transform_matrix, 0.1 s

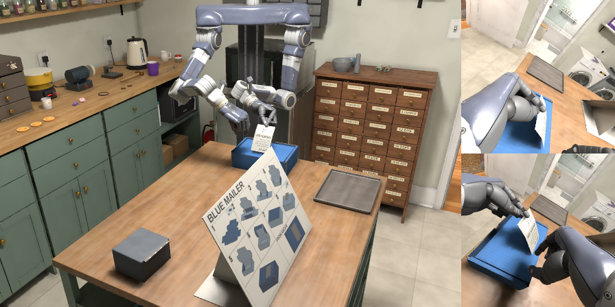R 530 -77 1040, -17 13 -98, 42 91 5, 12, tips 15 28 125, 15 65 126, 6 44 74, -10 40 66, -21 39 60. L 505 35 1055, 90 -4 -44, 2 -99 13, 0, tips 7 -48 122, 19 -39 121, 6 -44 74, -10 -40 66, -21 -39 59. Base. Camera 2013 -127 1685, -89 0 -45, 1 100 -2
right matrix: -0.893 0.416 -0.171 0.530 0.398 0.908 0.130 -0.077 0.210 0.048 -0.977 1.040; gripper: 0.012; thumb: 0.015 0.028 0.125; index: 0.015 0.065 0.126; middle: 0.006 0.044 0.074; ring: -0.010 0.040 0.066; little: -0.021 0.039 0.060
left matrix: 0.438 0.019 0.899 0.505 0.129 -0.991 -0.042 0.035 0.890 0.134 -0.437 1.055; gripper: 0.000; thumb: 0.007 -0.048 0.122; index: 0.019 -0.039 0.121; middle: 0.006 -0.044 0.074; ring: -0.010 -0.040 0.066; little: -0.021 -0.039 0.059
base: 0.000 0.000 0.000

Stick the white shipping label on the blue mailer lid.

right matrix: -0.894 0.416 -0.168 0.537 0.398 0.908 0.131 -0.056 0.207 0.050 -0.977 1.030; index: 0.015 0.066 0.126
left matrix: 0.433 0.015 0.901 0.501 0.125 -0.991 -0.043 0.037 0.893 0.132 -0.431 1.041; thumb: 0.015 -0.042 0.125; index: 0.017 -0.050 0.126; middle: 0.007 -0.044 0.073; ring: -0.010 -0.040 0.065
